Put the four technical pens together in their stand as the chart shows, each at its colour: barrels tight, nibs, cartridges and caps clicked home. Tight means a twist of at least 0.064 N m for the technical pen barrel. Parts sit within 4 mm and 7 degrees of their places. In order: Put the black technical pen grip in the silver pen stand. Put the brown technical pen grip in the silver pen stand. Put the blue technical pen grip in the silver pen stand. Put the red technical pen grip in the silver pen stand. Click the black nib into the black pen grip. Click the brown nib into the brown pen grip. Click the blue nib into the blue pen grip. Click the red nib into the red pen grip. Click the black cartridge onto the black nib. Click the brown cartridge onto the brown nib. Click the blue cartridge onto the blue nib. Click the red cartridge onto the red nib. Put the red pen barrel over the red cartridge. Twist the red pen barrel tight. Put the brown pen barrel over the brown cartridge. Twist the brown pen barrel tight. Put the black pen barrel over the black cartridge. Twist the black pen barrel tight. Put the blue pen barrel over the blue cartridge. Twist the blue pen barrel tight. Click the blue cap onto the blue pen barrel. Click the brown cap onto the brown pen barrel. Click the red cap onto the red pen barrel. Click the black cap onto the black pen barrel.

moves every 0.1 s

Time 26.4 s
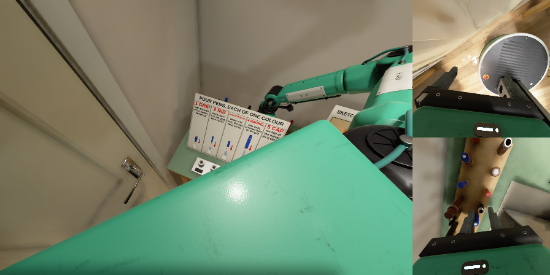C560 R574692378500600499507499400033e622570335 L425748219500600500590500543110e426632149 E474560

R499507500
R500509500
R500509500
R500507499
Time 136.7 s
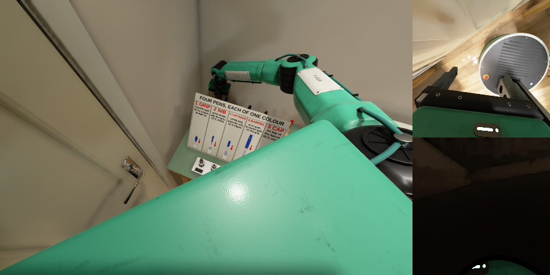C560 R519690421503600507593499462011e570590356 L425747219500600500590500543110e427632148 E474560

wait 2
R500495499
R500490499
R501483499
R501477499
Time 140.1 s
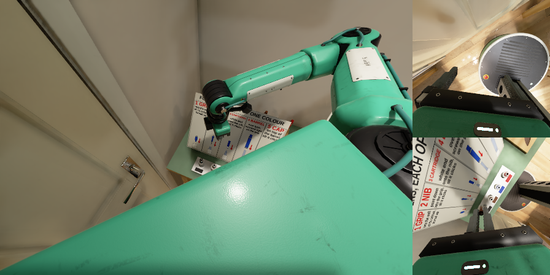C560 R511644330509600502525499403011e594572353 L425747219500600500590500543110e427632149 E474560

R494545472500510501500e482530501
R495545476500508500500e482529499
R496539483500505500500e487525497
R498533490
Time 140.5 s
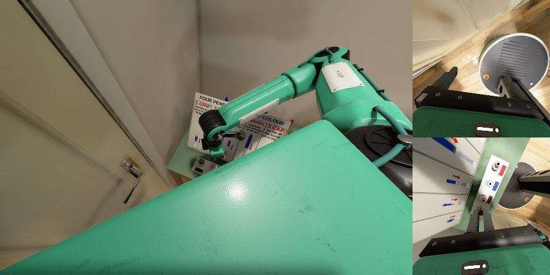C560 R509661321509600500514499401011e588584353 L425747219500600500590500543110e427632149 E474560

R500525495500501501500
R500517497
R500509498
R500505499
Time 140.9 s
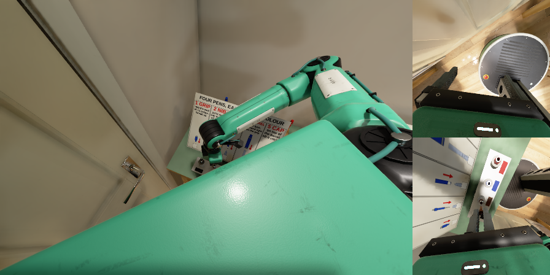C560 R509671319508600500512499401011e586589352 L425747219500600500590500543110e427632149 E474560

hold
hold
hold
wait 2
R501500499
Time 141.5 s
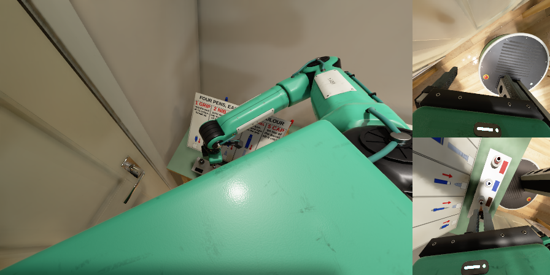C560 R509672319508600500512499401011e586589352 L425747219500600500590500543110e427632149 E474560

R501502499
R501503499500500501500
R501504500
R501504500
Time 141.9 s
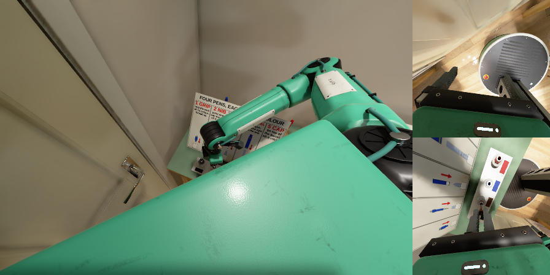C560 R509673320507600500512499401011e587590351 L425747219500600500590500543110e427632149 E474560

R500504500
R499505499
R500505499
R500505499
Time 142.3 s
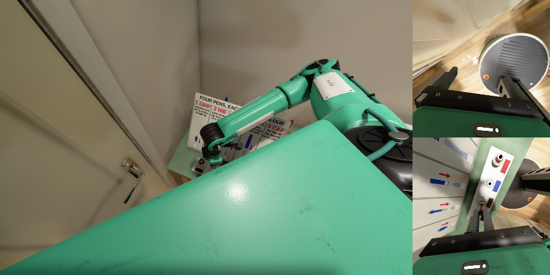C560 R509675320507600500512499401011e587591351 L425747219500600500590500543110e427632149 E474560

R500504499
R500505498
R500505499
R500505499
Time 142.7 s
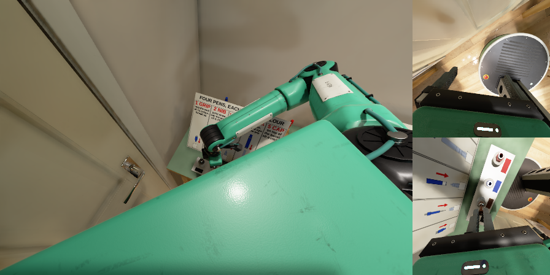C560 R509678320507600500512499401011e586592351 L425747219500600500590500543110e427632149 E474560

R500504500
R501504499
R501503499
hold
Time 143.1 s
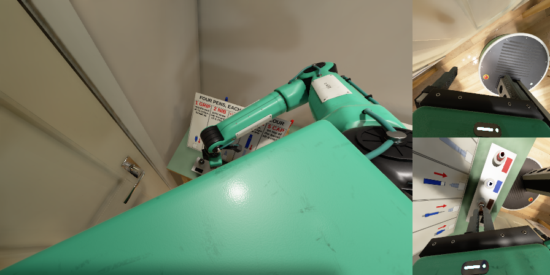C560 R509680320507600500512499401011e586593350 L425747219500600500590500543110e427632149 E474560

R501501500
R501501500
R500502499
hold
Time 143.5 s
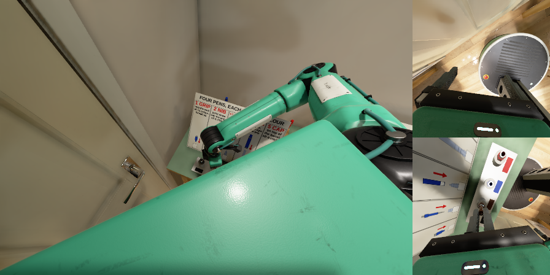C560 R509681320507600500512499401011e586593350 L425747219500600500590500543110e427632149 E474560

R500501499
R501502499
R501504499
R501506499
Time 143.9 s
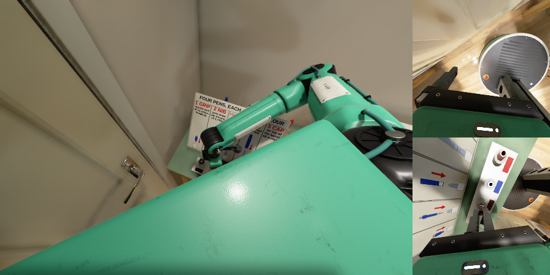C560 R509682320507600500512499401011e586594350 L425747219500600500590500543110e427632149 E474560

R500506499
R500505499
R500505499
R500505499
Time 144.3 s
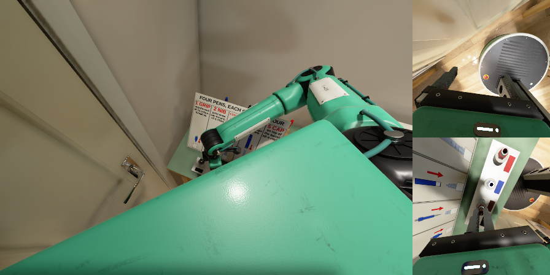C560 R509685319507600500512499401011e586595349 L425747219500600500590500543110e427632149 E474560

R500505499
R500504499e496500502
R501503499
R501501500
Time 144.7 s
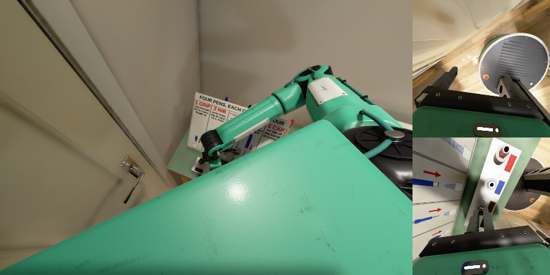C560 R509686320507600500512499401011e585595350 L425747219500600500590500543110e427632148 E474560

R501500500
R500501500
R500502500
hold
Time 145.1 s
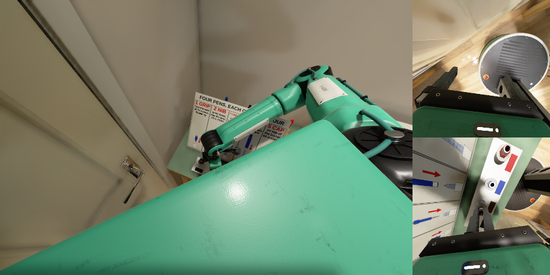C560 R509687320507600500512499401011e585595350 L425747219500600500590500543110e427632149 E474560

R501502499
hold
R501503499
R501503499
R501504499
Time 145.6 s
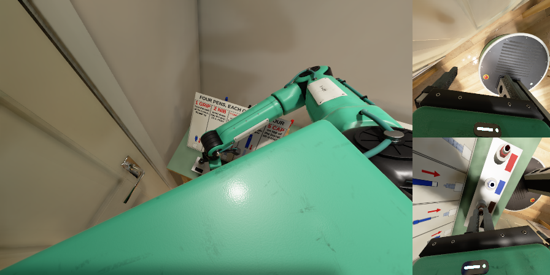C560 R509687320507600500512499401011e585596350 L425747220500600500590500543110e427632149 E474560

R501505499
R501500499
hold
hold
hold
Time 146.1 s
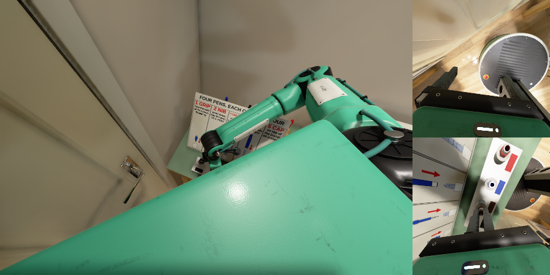C560 R509687320507600500512499401011e585595350 L425747219500600500590500543110e427632149 E474560

hold
hold
R501499499500500500517
R501498499
R501494500
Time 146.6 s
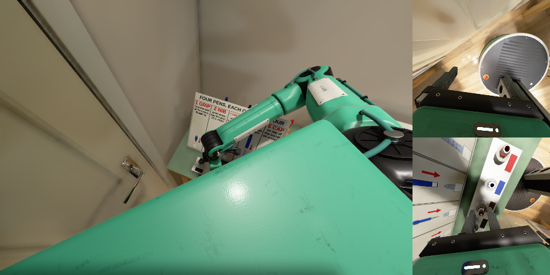C560 R509687319507600500512499401028e585595349 L425747219500600500590500543110e427632148 E474560

R500488500
R501479501
R504471503501499500500
R511463508501496500500
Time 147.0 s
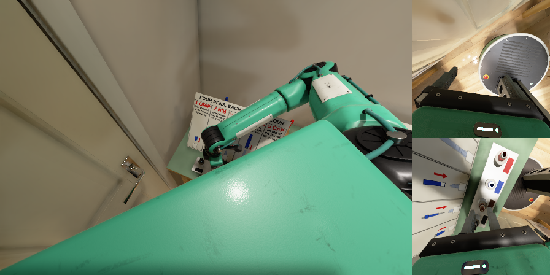C560 R509681320507600500513499401028e587592350 L425747219500600500590500543110e427632148 E474560

R519457512500493500500
R524455516499491501500
R526456519499490501500e537461493
R527458521500490501500e537462489
